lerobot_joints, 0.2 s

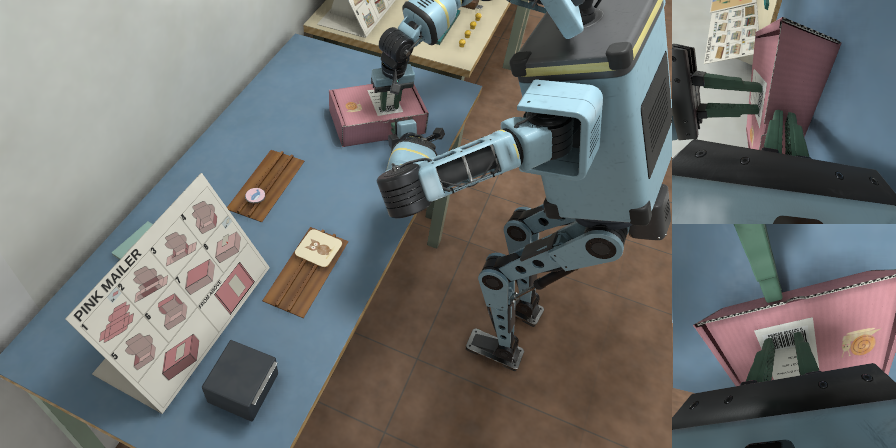R joints 127 -5 -117 70 -72 70 -64, 525 56 889, 4 -4 -100, 72 69 0, 28. L joints 101 53 -117 123 -34 -32 -164, 479 105 858, 66 -67 -35, -25 25 -93, 6. Torso joints 418. Base. Camera -68 1337 2041, 33 -55 -77, -86 -52 0
{"right_j1.pos": 126.5, "right_j2.pos": -5.4, "right_j3.pos": -117.1, "right_j4.pos": 70.1, "right_j5.pos": -71.9, "right_j6.pos": 69.7, "right_j7.pos": -64.1, "right_grip.pos": 25, "left_j1.pos": 100.5, "left_j2.pos": 53.4, "left_j3.pos": -117.3, "left_j4.pos": 123.2, "left_j5.pos": -34.1, "left_j6.pos": -31.6, "left_j7.pos": -163.8, "left_grip.pos": 5, "t1.pos": 418.3, "forward.pos": 0.0, "left.pos": 0.0, "turn_left.pos": 0.0}

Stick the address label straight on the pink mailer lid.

{"right_j1.pos": 126.3, "right_j2.pos": -5.9, "right_j3.pos": -117.1, "right_j4.pos": 70.1, "right_j5.pos": -71.8, "right_j6.pos": 69.5, "right_j7.pos": -63.7, "right_grip.pos": 25, "left_j1.pos": 100.6, "left_j2.pos": 53.2, "left_j3.pos": -117.2, "left_j4.pos": 123.0, "left_j5.pos": -33.9, "left_j6.pos": -31.6, "left_j7.pos": -163.8, "left_grip.pos": 7, "t1.pos": 418.1, "forward.pos": 0.0, "left.pos": 0.0, "turn_left.pos": 0.0}
